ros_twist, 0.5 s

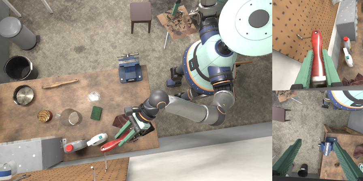R 287 -232 533, 0 0 -100, 0 100 0, 80. L 615 370 620, 68 52 -52, 34 -85 -40, 23. Camera 553 328 1353, -3 -19 -98, -99 14 1

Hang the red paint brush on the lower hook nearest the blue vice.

right_twist: {linear: {x: 0.000, y: 0.000, z: 0.000}, angular: {x: 0.00, y: 0.00, z: 0.00}}
right_gripper: {position: 0.080}
left_twist: {linear: {x: 0.000, y: 0.004, z: -0.008}, angular: {x: 0.00, y: 0.00, z: 0.00}}
left_gripper: {position: 0.000}
